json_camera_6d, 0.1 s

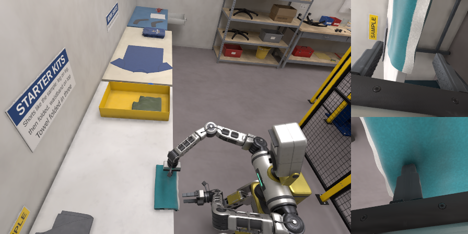R -32 387 1320, -10 72 69, -99 -6 -9, 0. L 59 514 1226, -99 9 7, 12 71 69, 80. Base. Camera 2010, 11 -72 -68
{"right": {"position": [-0.032, 0.387, 1.320], "rotation": [0.021, 0.695, -0.719, -0.994, -0.060, -0.087], "gripper": 0.000}, "left": {"position": [0.059, 0.514, 1.226], "rotation": [-0.013, -0.696, 0.718, 0.116, 0.712, 0.693], "gripper": 0.080}, "base": [0.000, 0.000, 0.000]}

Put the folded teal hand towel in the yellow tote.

{"right": {"position": [-0.033, 0.388, 1.321], "rotation": [0.021, 0.695, -0.719, -0.995, -0.059, -0.086], "gripper": 0.000}, "left": {"position": [0.030, 0.514, 1.224], "rotation": [-0.005, -0.693, 0.721, 0.109, 0.717, 0.689], "gripper": 0.080}, "base": [0.000, 0.000, 0.000]}
